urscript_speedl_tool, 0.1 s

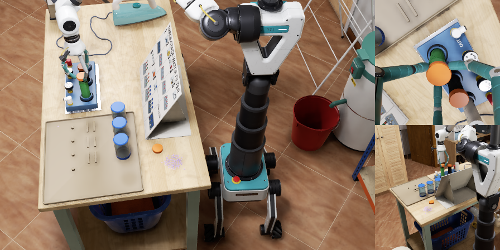R -426 1390 1360, 1 100 0, -61 0 80, 38, tips 0 -23 199, 23 14 199, -22 14 199. Base. Camera 2414, 1 78 62, 100 -1 0

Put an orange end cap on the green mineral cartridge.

speedl(in_tool([0.004, 0.000, 0.008, 0.00, 0.00, 0.00]), a=5)
rq_move(222)
set_thumb([0.000, 0.000, 0.000])
set_index([0.000, 0.000, 0.000])
set_middle([0.000, 0.000, 0.000])
set_base([0.000, 0.000, 0.00])
